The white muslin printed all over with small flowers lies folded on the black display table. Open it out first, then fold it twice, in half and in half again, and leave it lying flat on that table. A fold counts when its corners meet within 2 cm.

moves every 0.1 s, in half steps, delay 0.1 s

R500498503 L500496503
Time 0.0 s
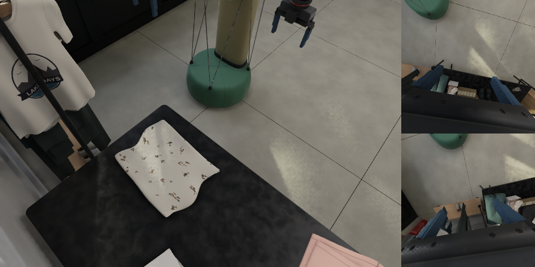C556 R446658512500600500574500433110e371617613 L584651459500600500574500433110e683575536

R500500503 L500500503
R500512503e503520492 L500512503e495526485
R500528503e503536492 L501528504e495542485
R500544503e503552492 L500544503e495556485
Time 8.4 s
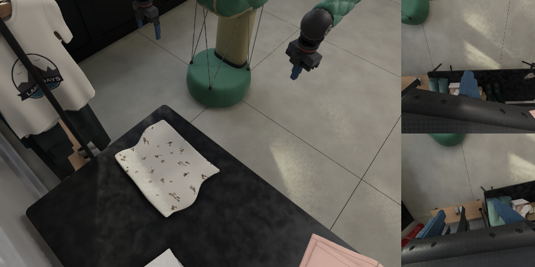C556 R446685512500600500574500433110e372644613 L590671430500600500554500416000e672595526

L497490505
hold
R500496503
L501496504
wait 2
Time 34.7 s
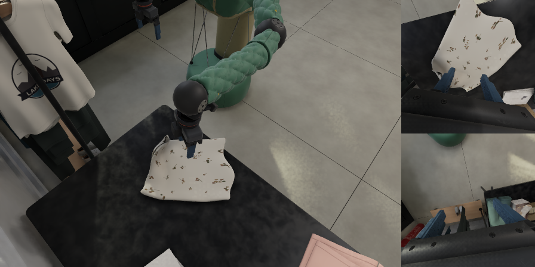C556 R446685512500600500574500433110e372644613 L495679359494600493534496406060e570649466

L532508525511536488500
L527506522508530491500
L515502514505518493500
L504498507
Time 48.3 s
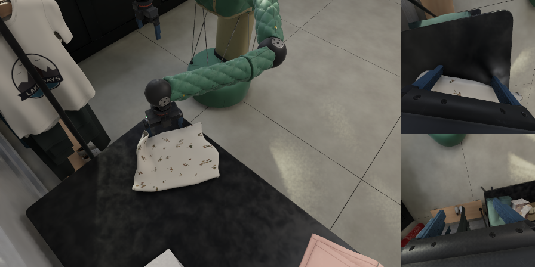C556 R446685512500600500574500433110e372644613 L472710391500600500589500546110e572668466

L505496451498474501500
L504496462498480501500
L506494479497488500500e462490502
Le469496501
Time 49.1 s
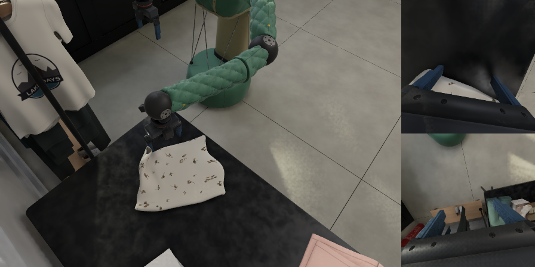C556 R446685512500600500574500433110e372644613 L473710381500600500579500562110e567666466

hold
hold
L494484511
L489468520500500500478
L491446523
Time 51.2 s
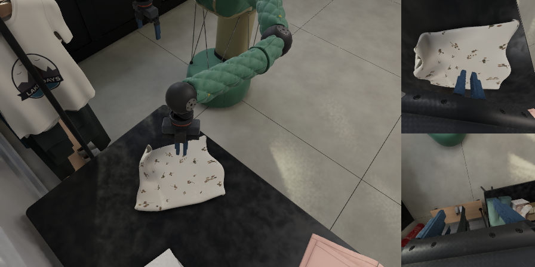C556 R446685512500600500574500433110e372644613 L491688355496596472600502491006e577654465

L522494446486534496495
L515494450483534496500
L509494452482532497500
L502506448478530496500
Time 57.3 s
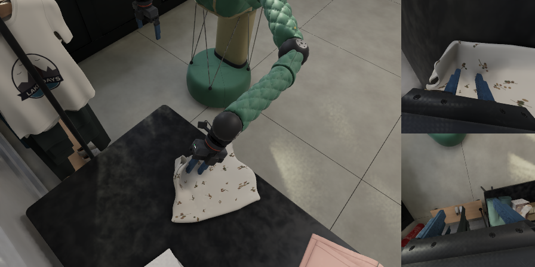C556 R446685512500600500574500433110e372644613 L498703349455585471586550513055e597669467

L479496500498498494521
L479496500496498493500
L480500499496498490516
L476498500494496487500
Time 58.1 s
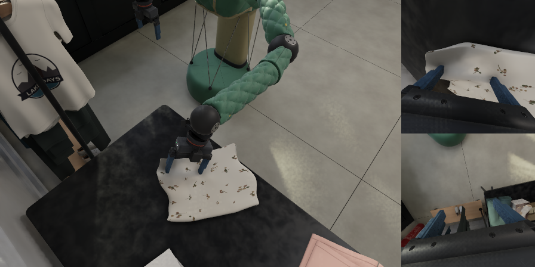C556 R446685512500600500574500433110e372645613 L491702347475590464594532515108e583664466

L491514502495498467500
L497514503497498469500
L498514504498500470500
L500510503499500477500
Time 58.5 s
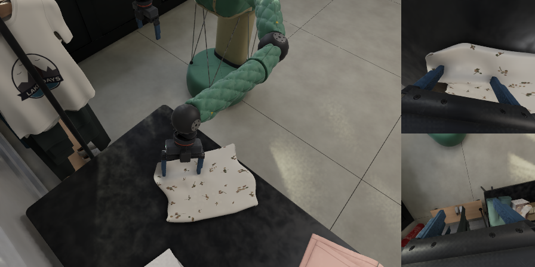C556 R446685512500600500574500433110e372644613 L489705347496593463598511516108e572662466

L500506503500500484500
hold
L503500503500500497500
L503500503
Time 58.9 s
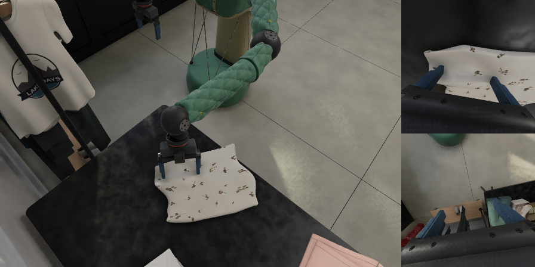C556 R446685512500600500574500433110e372644613 L489706347505593463599501515108e568661466

hold
hold
L500500503
L501500502498498501500
L507498496494490500500
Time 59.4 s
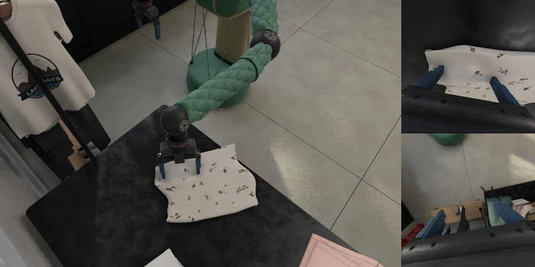C556 R446685512500600500574500433110e372644613 L489706347505593462599501516108e568661466

L515498493490484498500
L518498490487480498500e473500502
L521498487485478497500
L519498486486476496500
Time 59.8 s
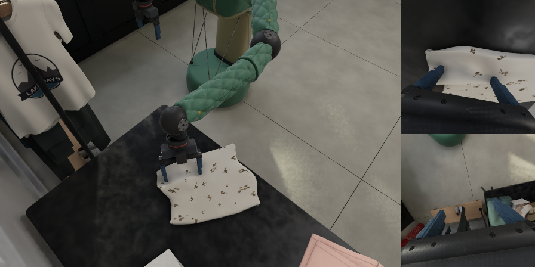C556 R446685512500600500574500433110e372644613 L492706345512589457596501528108e568660466

L519498486486476496500
L518498487485478495500
L522498486486478493500
L521498487486478493500
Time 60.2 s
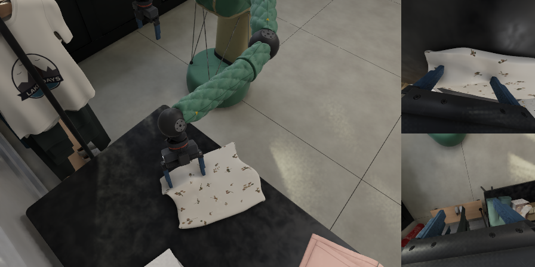C556 R446685512500600500574500433110e372644613 L495706341523584451590500543108e565660466

L521498487486476493500
L521498487486476493500
L519498489488478492500
L521498487488478492500
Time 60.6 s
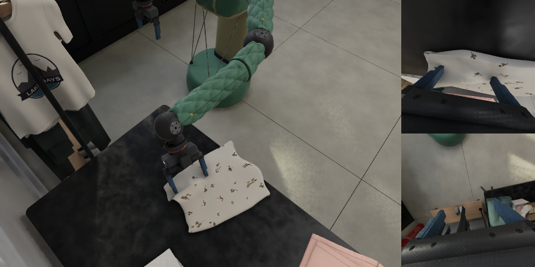C556 R446685512500600500574500433110e372644613 L499706338535578449583500556108e559660467

L521496490488480492500
L515496495493486495500
L508498501
hold
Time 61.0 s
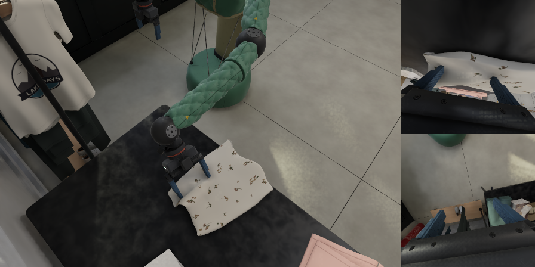C556 R446685512500600500574500433110e372644613 L501705336543575449577500564108e554660468

hold
L498464507500504500497
L495432510501510502490
Re502508496 L498424507503522503490e511472498
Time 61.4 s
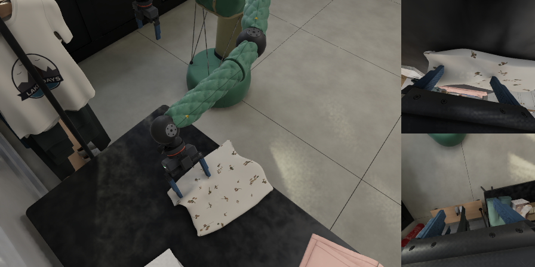C556 R446685512500600500574500433110e372644613 L501700336541575448579500562098e556657467

L507442505505530503495
L517454501508536503500
L520458501510538505490
L526462499510538505500
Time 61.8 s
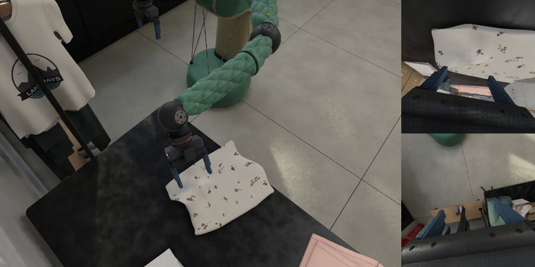C556 R446685512500600500574500433110e372644613 L503690336526579444591499542086e570653466

L526468499508538503494
L527474498508538503500
L527484498507538505500
L532490494500538506500
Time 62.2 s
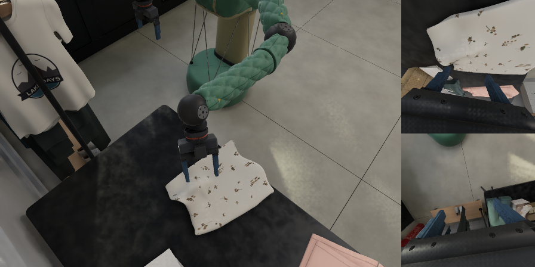C556 R446685512500600500574500433110e372644613 L508685335509582444599500516080e583653466

L536494490494536505495e544516502
L538494489491536505500e546514505
L538494486491538508497
L541498486491538508500
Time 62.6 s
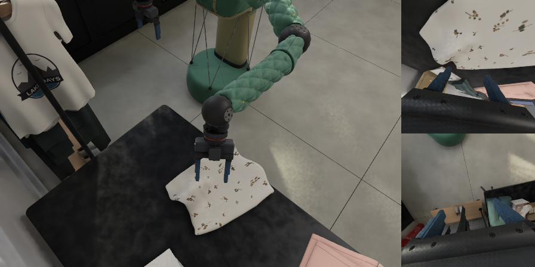C556 R446685512500600500574500433110e372644613 L516685332490579440599504490072e598655467

L542500485490538506497
L544502483491536505500
L544504480491536505500
L545504479490536506500
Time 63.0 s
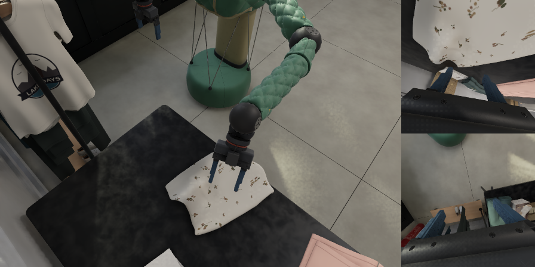C556 R446685512500600500574500433110e372644613 L524686328472575440593506464069e607659469

L550508478490538506495
L551512477491538508500
L548516479491536508500
L547518481491532505500
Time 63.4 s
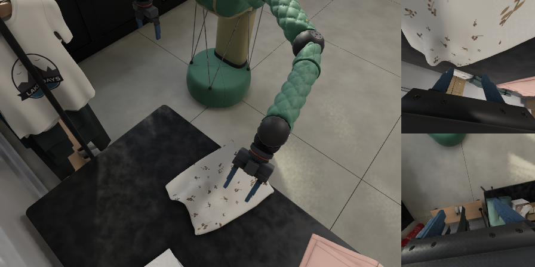C556 R446685512500600500574500433110e371644613 L535690323453569446580508440064e611664470

L538514483493526504500
L522508492496516501500
hold
L501494504
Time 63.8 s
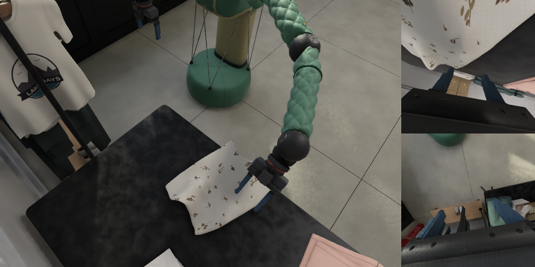C556 R446685512500600500574500433110e371644613 L540693320445567450572507431064e608666469

L501494504498500501500
L501494504
L501496504500500500500
hold
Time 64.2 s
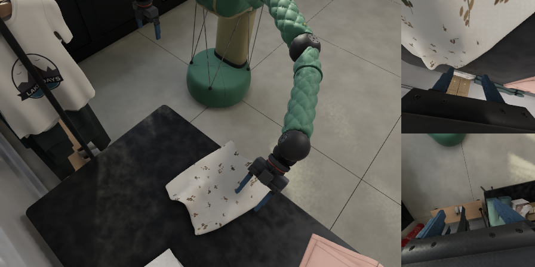C556 R446685512500600500574500433110e371644613 L540693320445566450572507430064e608666469

L500498506
L501520504503500497500
L504542505506500492500e447506491
L502552506508500491500e443506489
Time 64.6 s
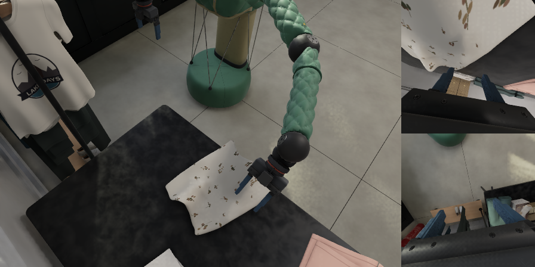C556 R446685512500600500574500433110e371644613 L540697320446569451572507431064e606667469

L502542506506500492500
L501530507505500496500
L501522507503500497486
L498508510
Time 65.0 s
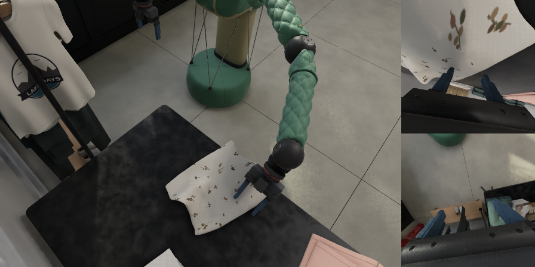C556 R446685512500600500574500433110e371644613 L541706320449573454572507431064e604668469

L492500512502500499473
L492496512
L491498511499500498490
L491498511499500498490
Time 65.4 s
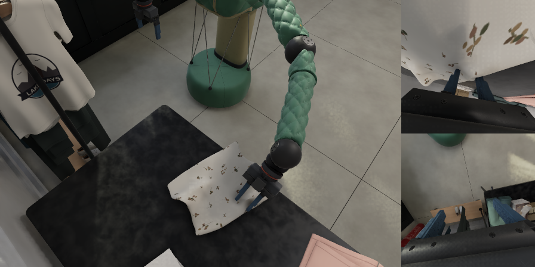C556 R446685512500600500574500433110e372644613 L539706322449573454572507431028e605669469

L491498513500500500490
L489498515500500500490
L491498513500500500491
L488498513499500498491
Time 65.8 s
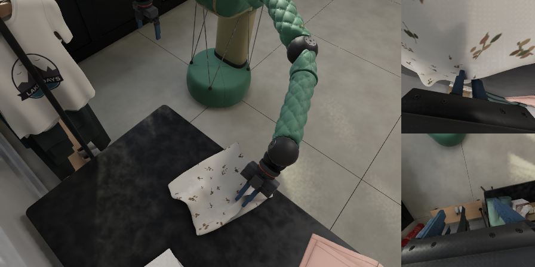C556 R446685512500600500574500433110e372644613 L537706324449573454572507431011e607669469

L491500511499500498495
L492500509502500499495
L498498507502500499500
hold
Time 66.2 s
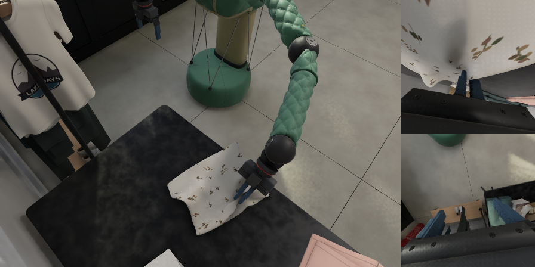C556 R446685512500600500574500433110e372644613 L536706325449573454572507431009e608669470

L500498503
hold
hold
hold
L500482506
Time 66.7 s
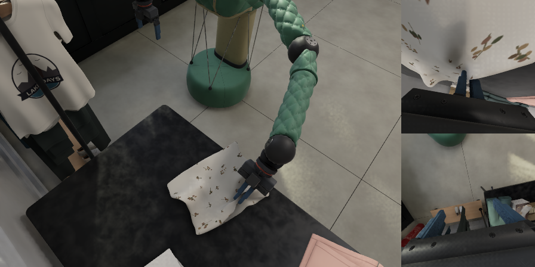C556 R446685512500600500574500433110e372644613 L536705325449573455572507431009e608669469

L498466507
L495446510
L492430512
L486416520e483472496
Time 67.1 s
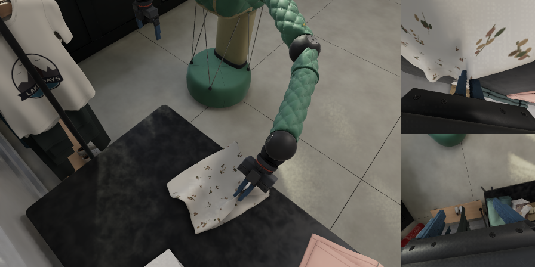C556 R446685512500600500574500433110e371644613 L535697326450573455572507431008e609666469

L480410528e489466496
L473406536
L467410542
L460412548
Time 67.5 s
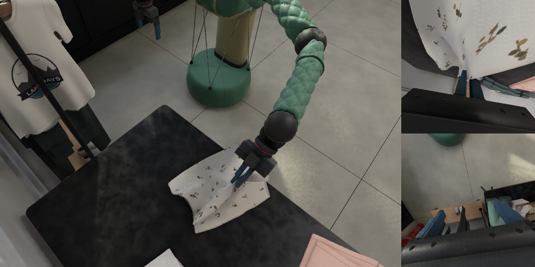C556 R446685512500600500574500433110e371644613 L530679332450573454572506431008e613659470

L458424549
L472450535
L490480516
hold
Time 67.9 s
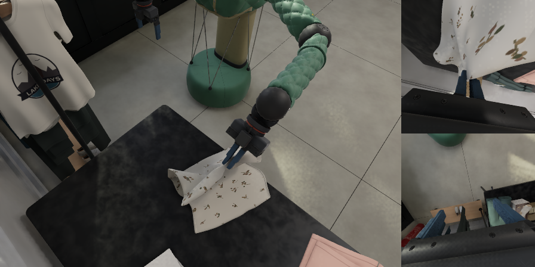C556 R446685512500600500574500433110e372644613 L524669338450573454572506431008e615656471

hold
hold
hold
hold
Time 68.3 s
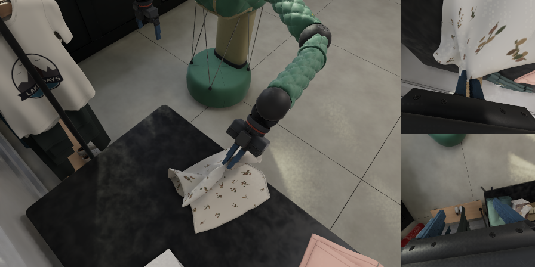C556 R446685512500600500574500433110e372644613 L524670338450573455572507431008e615656471

hold
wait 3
L497480505498498501500
L491464508497496500500
L488444510497492500500
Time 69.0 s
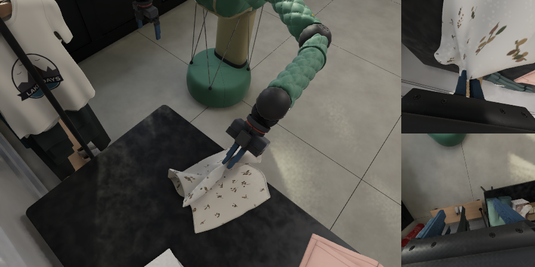C556 R446685512500600500574500433110e372644613 L524668339450573454572507431008e615656471

L486434512496490498500e474476494
L488424510496488498500e469470492
L488420508496488498500e464470492
L491416505496484498500e460468490
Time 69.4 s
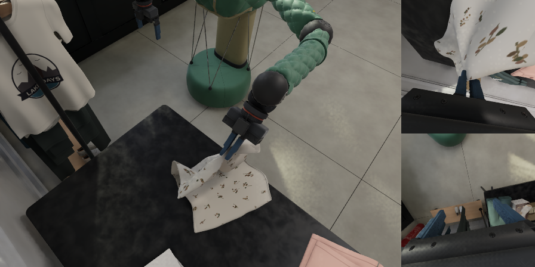C556 R446685512500600500574500433110e372644613 L521655340454572449577504436008e613650470

L493414501496480498500
L497416500497478497500
L499418498497478497500
L496420498496480498500
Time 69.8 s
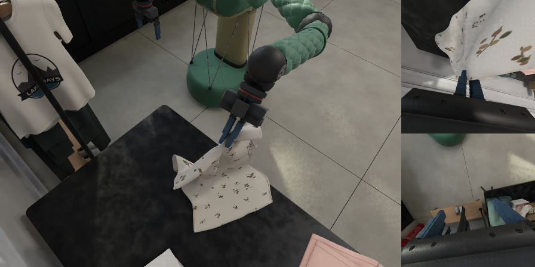C556 R446685512500600500574500433110e372644613 L520639339462572442585502447008e608642470

L497428497496480498500
L499440498496484498500
L499454498499488498500
L501474502499492498500
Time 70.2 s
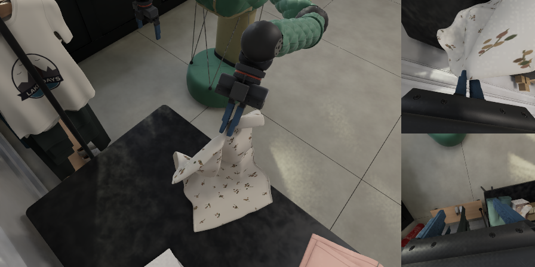C556 R446685512500600500574500433110e372644613 L519626338470571436590500457008e603636469

Le473492497
L501494504
hold
hold
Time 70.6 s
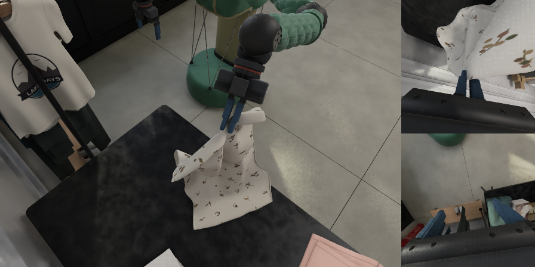C556 R446685512500600500574500433110e372644613 L519624338472571436591500459008e602635469

hold
hold
hold
hold
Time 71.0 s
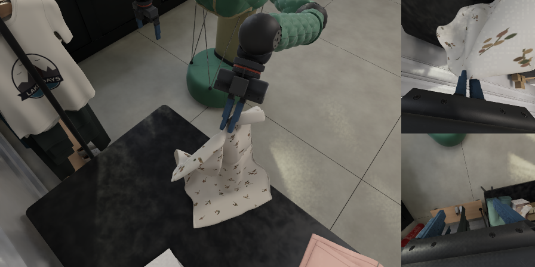C556 R446685512500600500574500433110e372644613 L519624338471571436591500459008e602635469

hold
hold
hold
hold
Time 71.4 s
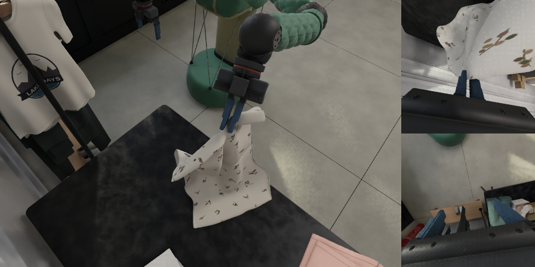C556 R446685512500600500574500433110e372644613 L519624338471571436591500459008e602635469

hold
L488496513499498498500
L473496526499500496500
L458498537498500491500
L447500546498500489500
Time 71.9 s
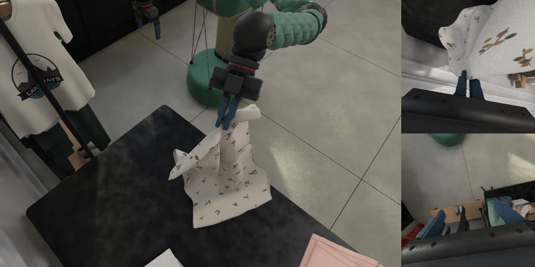C556 R446685512500600500574500433110e372644613 L514624342473571435591497459008e602635469

L438506551498500486500e464496495
L434512555497502484500e462498493
L435528553496502483500e470508496
L441546548493504482500e472518492
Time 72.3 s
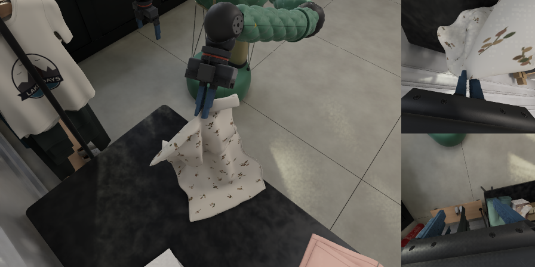C556 R446685512500600500574500433110e372644613 L502628352480572434590486458008e599635469

L447562543493504482500e479524494
L452568539493504485500e477526491
L453568538494502487500e475526493
L453570538493502485500e474526494
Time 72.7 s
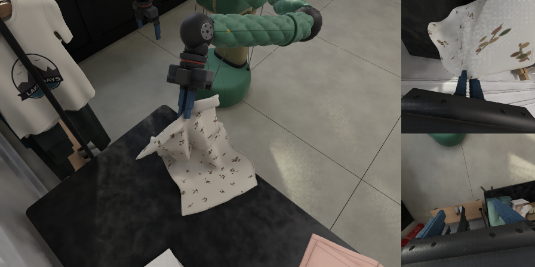C556 R446685512500600500574500433110e372644613 L491642360486571431587475457008e598639468

L451570538493504485500
L453570538493504485500
L455568536494504487500
L456572535493504485500
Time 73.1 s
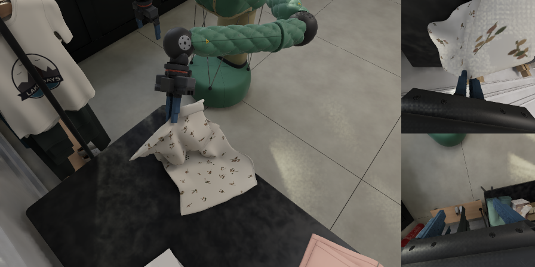C556 R446685512500600500574500433110e372644613 L481658367491568427583464456008e595644467

L456572535493504485500
L456572535494504487500e461526494
L455572536494502490500e455522494
L456570535494502490500
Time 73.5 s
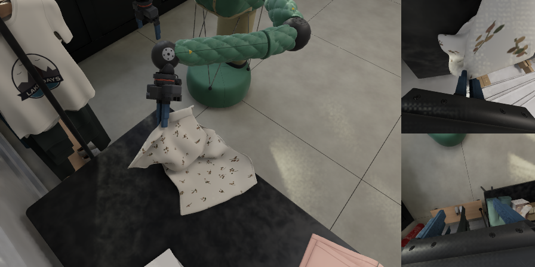C556 R446685512500600500574500433110e372644613 L472673373496565425578455456008e591648466

L458572537494502490500
L456574538495502491500
L455572536495502491500e446532496
L458568534495502491500e448530498
